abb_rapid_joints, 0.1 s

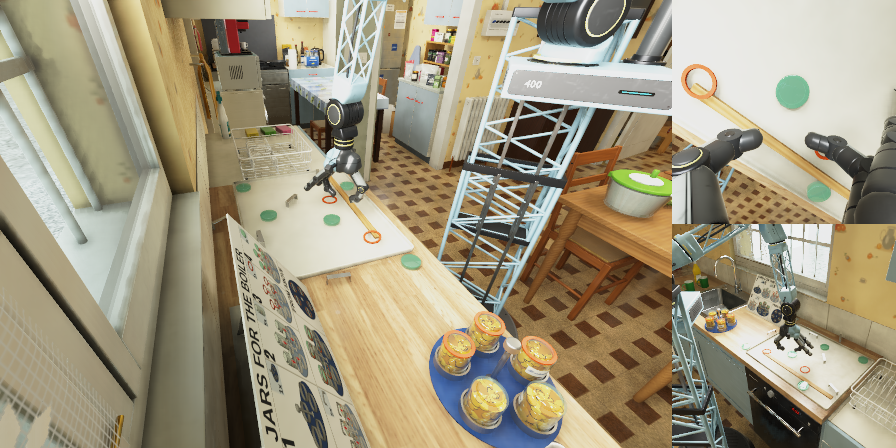R joints 54 61 -12 112 55 13 -17, 302 -504 83, 0 1 -100, -12 -99 -1, 52, tips 0 -39 161, 30 125 157, 0 36 163, -30 120 161. Torso joints 873. Camera 1113 -154 589, -75 -34 -57, -43 90 2
MoveAbsJ [54.3,61.5,-11.9,111.7,55.1,13.4,-17.5], vmax, fine, tool0;
g_MoveTo 51.8;
Set_thumb [0.0,-38.6,161.0];
Set_index [30.3,125.0,156.6];
Set_middle [0.0,36.5,163.0];
Set_ring [-30.3,120.2,161.0];
Set_torso [873.1];

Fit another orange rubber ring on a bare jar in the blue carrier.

MoveAbsJ [56.9,64.0,-15.7,107.4,56.0,16.9,-15.3], vmax, fine, tool0;
g_MoveTo 51.6;
Set_thumb [0.0,-38.2,160.6];
Set_index [30.3,125.4,156.9];
Set_middle [0.0,36.6,162.9];
Set_ring [-30.3,123.6,157.6];
